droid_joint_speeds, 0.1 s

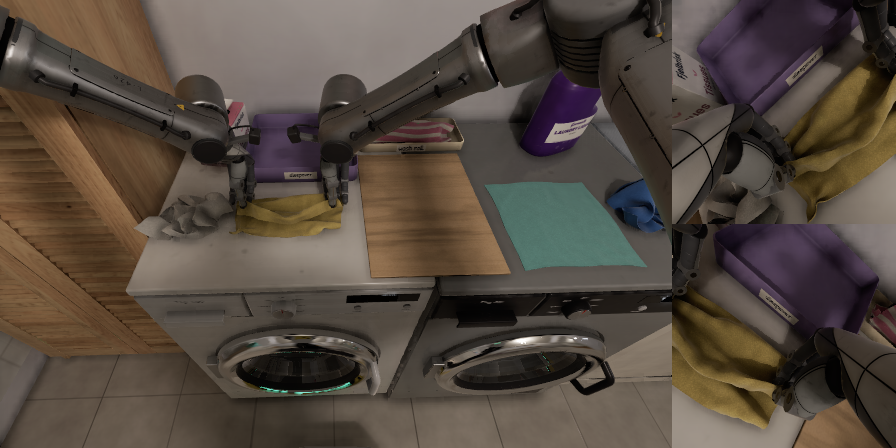R joints 104 29 -114 94 93 -48 78, 644 7 42, -42 -3 -91, 90 9 -43, 0, tips 18 47 132, 25 61 135, 6 59 134, -11 56 132. L joints 104 52 -124 106 89 -41 67, 638 204 44, -42 4 -90, -90 8 43, 0, tips 18 -46 132, 24 -61 134, 6 -60 134, -12 -59 131. Torso joints 705. Base. Head 0 49. Camera 135 1 550, 66 0 -76, 0 -100 0

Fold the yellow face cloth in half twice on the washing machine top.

[-0.03, 0.00, -0.03, 0.05, -0.08, 0.04, 0.08, 1.00, 0.000, 0.000, 0.000, 0.000, 0.000, 0.000, 0.000, 0.000, 0.000, 0.000, 0.000, 0.000, -0.04, -0.03, 0.00, -0.01, 0.00, -0.01, 0.01, 1.00, 0.000, 0.000, 0.000, 0.000, 0.000, 0.000, 0.000, 0.000, 0.000, 0.000, 0.000, 0.000, 0.002, 0.000, 0.000, 0.00, 0.00, 0.00]
